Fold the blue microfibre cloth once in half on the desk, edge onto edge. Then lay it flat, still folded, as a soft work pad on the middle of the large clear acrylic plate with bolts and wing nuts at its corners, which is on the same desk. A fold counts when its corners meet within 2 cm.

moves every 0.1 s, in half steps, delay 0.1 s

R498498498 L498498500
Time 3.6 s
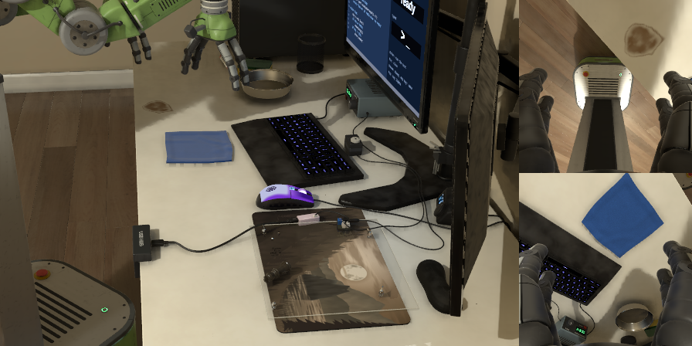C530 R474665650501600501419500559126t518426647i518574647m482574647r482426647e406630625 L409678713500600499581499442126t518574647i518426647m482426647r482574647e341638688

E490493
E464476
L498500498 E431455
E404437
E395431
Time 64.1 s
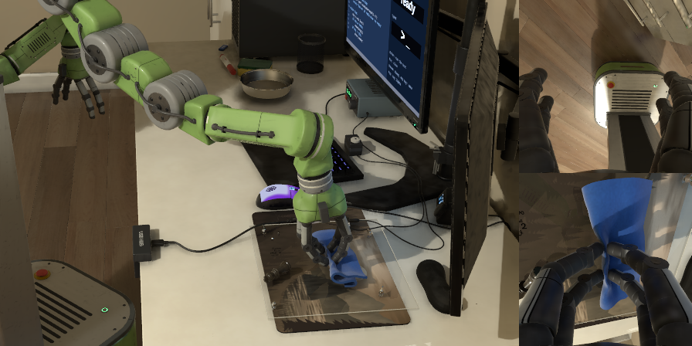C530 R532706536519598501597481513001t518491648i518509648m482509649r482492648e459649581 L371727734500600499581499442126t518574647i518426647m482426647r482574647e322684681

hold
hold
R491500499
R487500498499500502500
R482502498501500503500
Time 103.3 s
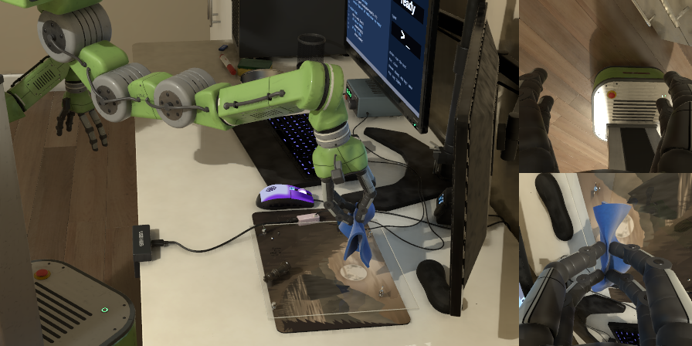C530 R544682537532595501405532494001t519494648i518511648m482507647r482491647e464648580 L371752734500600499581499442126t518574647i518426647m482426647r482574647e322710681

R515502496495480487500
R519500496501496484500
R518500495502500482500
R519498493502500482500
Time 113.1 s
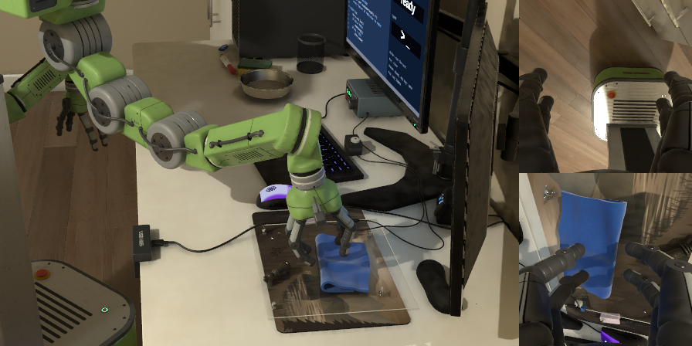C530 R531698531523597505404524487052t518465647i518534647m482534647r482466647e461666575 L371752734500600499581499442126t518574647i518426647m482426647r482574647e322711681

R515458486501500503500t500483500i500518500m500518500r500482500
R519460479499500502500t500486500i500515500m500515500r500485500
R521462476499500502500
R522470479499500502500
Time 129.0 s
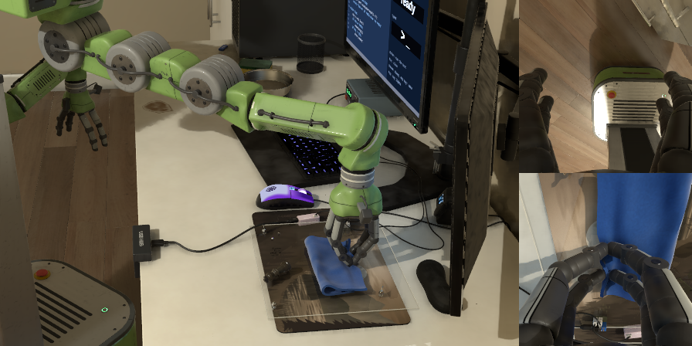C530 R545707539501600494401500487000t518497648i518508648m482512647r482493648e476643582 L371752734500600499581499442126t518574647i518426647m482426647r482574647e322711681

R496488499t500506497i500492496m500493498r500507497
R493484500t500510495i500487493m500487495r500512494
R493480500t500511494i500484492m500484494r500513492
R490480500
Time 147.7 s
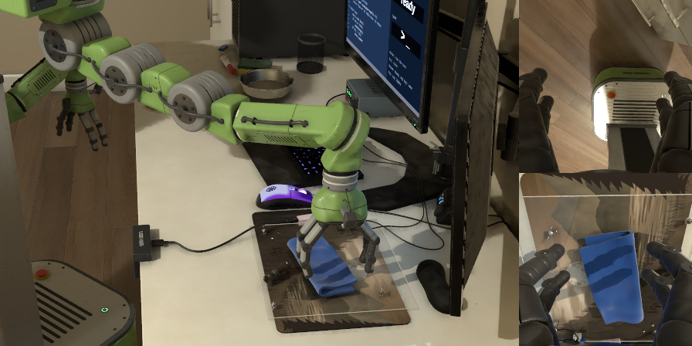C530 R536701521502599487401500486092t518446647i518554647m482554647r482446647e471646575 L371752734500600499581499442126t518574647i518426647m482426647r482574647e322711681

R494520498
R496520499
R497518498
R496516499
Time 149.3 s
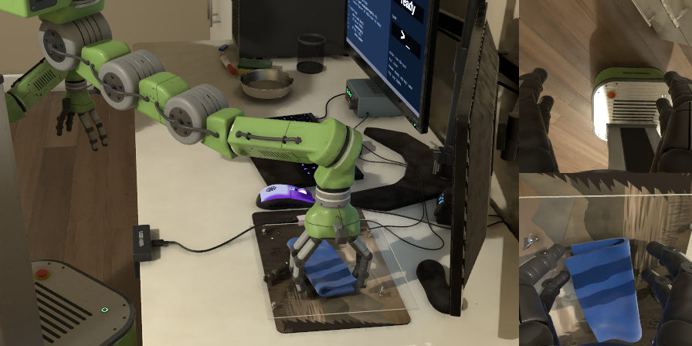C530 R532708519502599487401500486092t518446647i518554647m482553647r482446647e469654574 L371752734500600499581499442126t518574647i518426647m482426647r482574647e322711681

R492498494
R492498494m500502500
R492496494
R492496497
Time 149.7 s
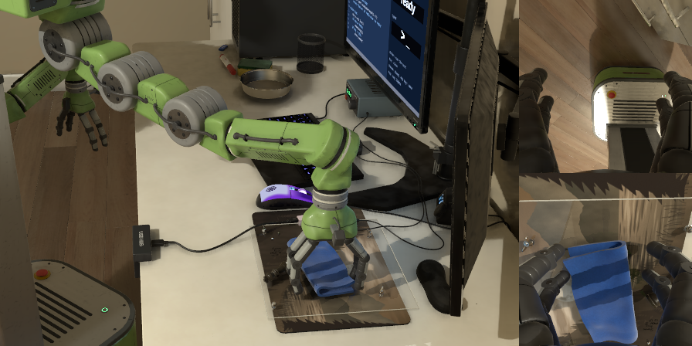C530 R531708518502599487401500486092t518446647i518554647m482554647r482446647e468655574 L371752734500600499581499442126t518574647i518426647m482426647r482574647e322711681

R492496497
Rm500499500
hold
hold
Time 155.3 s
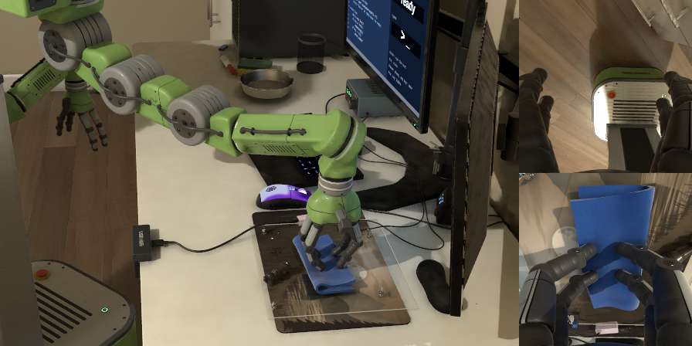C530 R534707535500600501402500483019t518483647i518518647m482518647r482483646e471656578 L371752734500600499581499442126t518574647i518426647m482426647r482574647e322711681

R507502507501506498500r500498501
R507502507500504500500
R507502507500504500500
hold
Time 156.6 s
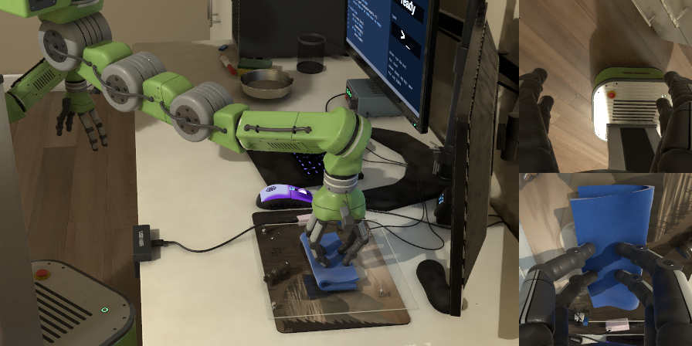C530 R536706537500600501401500487020t519481647i518518646m482518647r482482647e472654579 L371752734500600499581499442126t518574647i518426647m482426647r482574647e322711681

R498478499t499500500r500498500
R497482501r500500499
Rt500501500r500501500
hold
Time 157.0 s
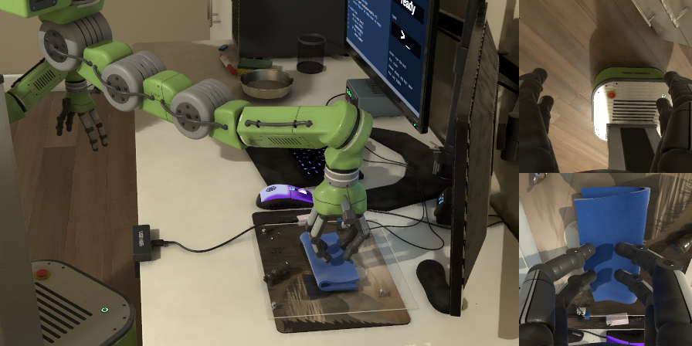C530 R536704536500600501401500487020t519482647i518518647m482518647r482481647e472653578 L371752734500600499581499442126t518574647i518426647m482426647r482574647e322711681

Rr500501500
R497496501t500498500i500502500m500503500r500498500
R497490501t500492500i500508500m500508500r500492500
R498482499497500501500t500487500i500513500m500513500r500487500
R501476498t500483500i500517500m500517500r500483500
R501474498496500499500t500483500i500518500m500518500r500482500
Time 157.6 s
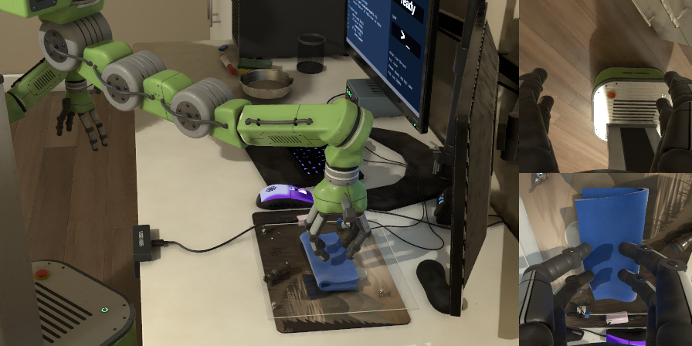C530 R537702536500600500401500487039t519472647i518527647m482527647r482473647e472651579 L371752734500600499581499442126t518574647i518426647m482426647r482574647e322711681

R501472498t500482500i500519500m500519500r500482500
R499470497496500499500t500482500i500519500m500519500r500482500
R501468496496500499500t500482500i500519500m500519500r500481500
R502470497494500498500t500483499i500518499m500518499r500481499
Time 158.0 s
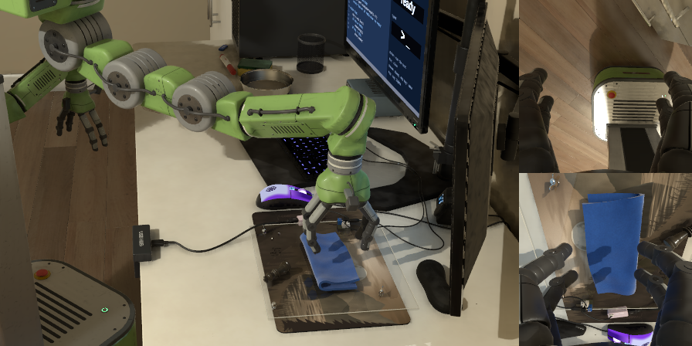C530 R538696535500600497401500487085t519449647i518550647m482550647r482451647e473648579 L371752734500600499581499442126t518574647i518426647m482426647r482574647e322711681

R503472495494500498500t500482499i500518499m500518499r500482499
R506472494494500498500t500488500i500515499m500515499r500485499
R506472494493500500500i500510500m500510500
R505474496493500500500t500495500
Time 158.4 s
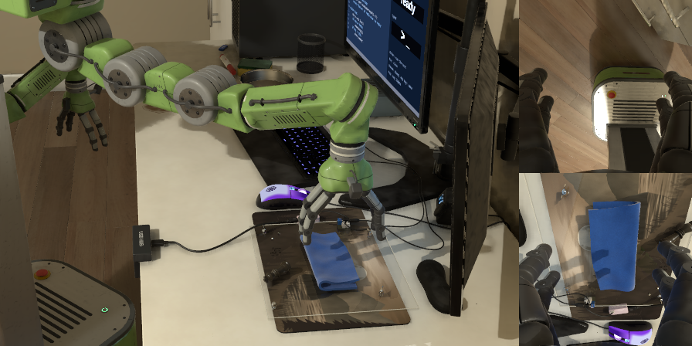C530 R539690534501600493401500487126t519429647i518572646m482572646r482428646e474644579 L371752734500600499581499442126t518574647i518426647m482426647r482574647e322711681

R505478496494500498500t500497499
R506482494
R505488496
hold
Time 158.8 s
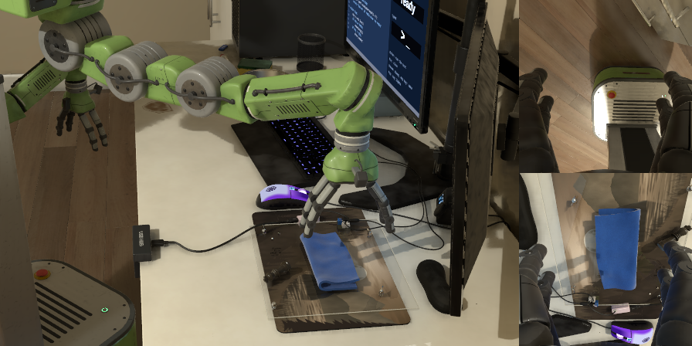C530 R541687533502599490401500487126t519426646i518574647m482574647r482426646e475639580 L371752734500600499581499442126t518574647i518426647m482426647r482574647e322711681

hold
R496498499498500499500
hold
hold
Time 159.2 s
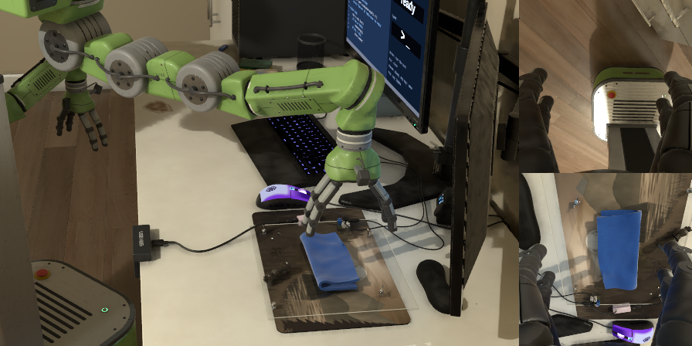C530 R541686533502599489401501487126t519426646i518574647m482574647r482426646e475640580 L371752734500600499581499442126t518574647i518426647m482426647r482574647e322711681

R488488499
R479476498501500498500
R471468500e490520493
R468466500503500499500
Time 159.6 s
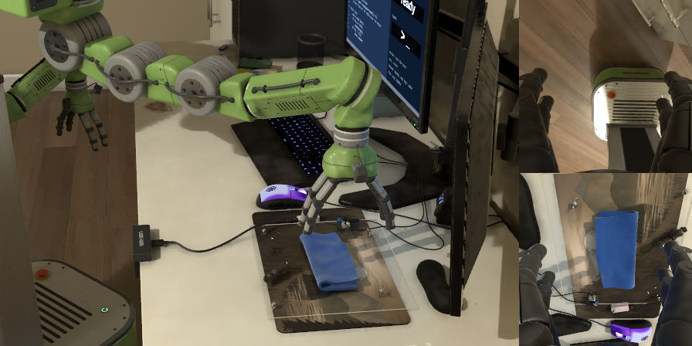C530 R539684532503599489401501487126t519426646i518574647m482574647r482426646e473643579 L371752734500600499581499442126t518574647i518426647m482426647r482574647e322711681

R464464500503500499500
R461464498504500498500
R455466496
R452468492504500498500e469484496
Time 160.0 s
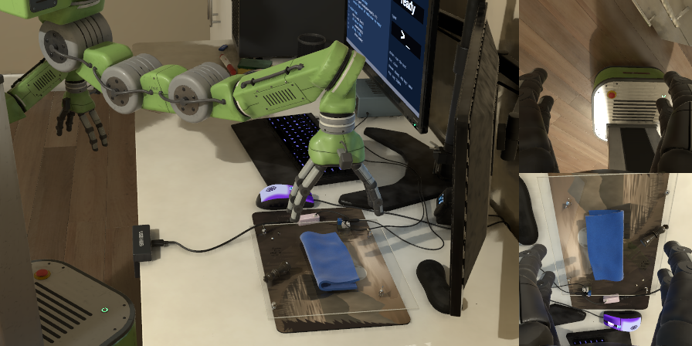C530 R532677532505599491401503487126t519426646i518574647m482574647r482426646e469644578 L371752734500600499581500442126t518574647i518426647m482426647r482574647e322711681

R451470491504500498500
R450474492504500498500e462476499
R451482494506500499500
R453484495
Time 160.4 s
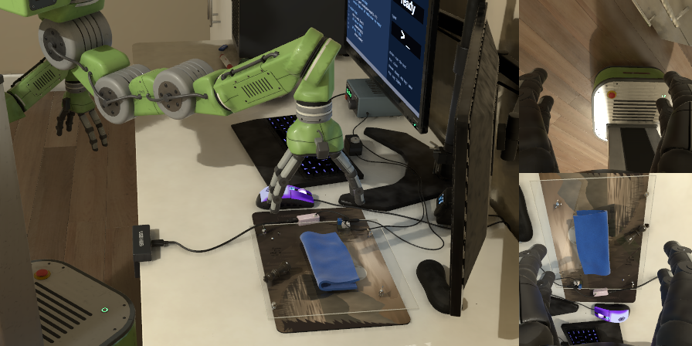C530 R523671530507599493401506487126t519426646i518574647m482574647r482426646e461641578 L371752734500600500581500442126t518574647i518426647m482426647r482574647e322710681

R459488496503500499500
R465488498503500499500
R478492500
hold
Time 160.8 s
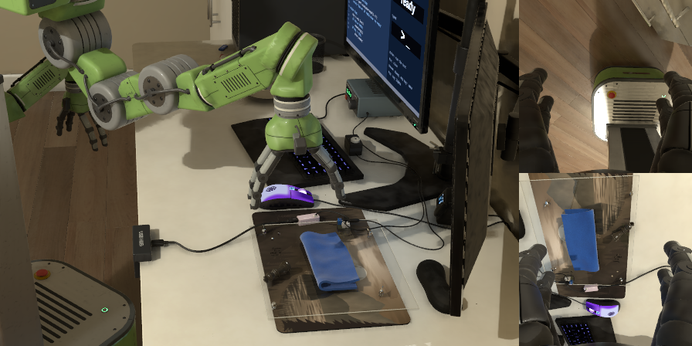C530 R515669529508600495401507487126t519426646i518574647m482574647r482426646e456640578 L371752734500600500581499442126t518574647i518426647m482426647r482574647e322710681

hold
R499498502500500500500
R497498501
R497498501
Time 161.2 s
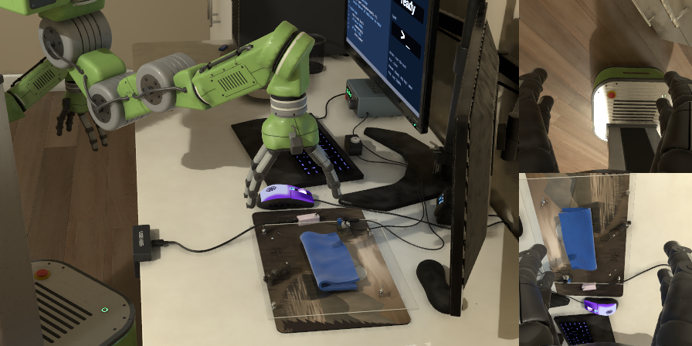C530 R515669530508600495401507487126t519426646i518574647m482574647r482426646e456640578 L371752734500600500581499442126t518574647i518426647m482426647r482574647e322710681

hold
hold
hold
hold
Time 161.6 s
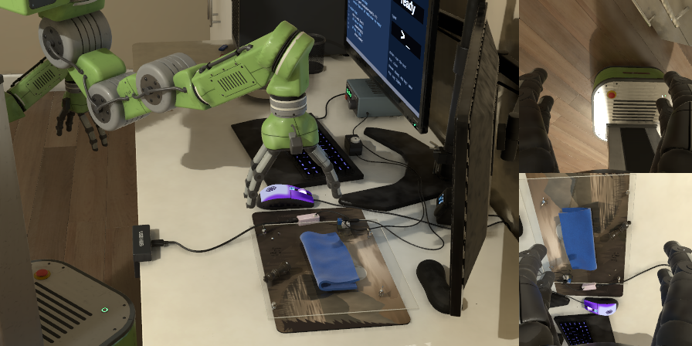C530 R515669530508600495401507487126t519426646i518574647m482574647r482426646e456640578 L371752734500600499581499442126t518574647i518426647m482426647r482574647e322710681

hold
hold
hold
hold
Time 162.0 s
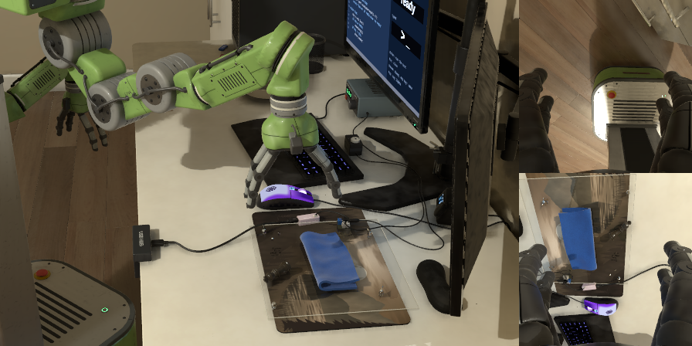C530 R515669530508600495401507487126t519426646i518574647m482574647r482426646e456640578 L371752734500600499581499442126t518574647i518426647m482426647r482574647e322710681

done
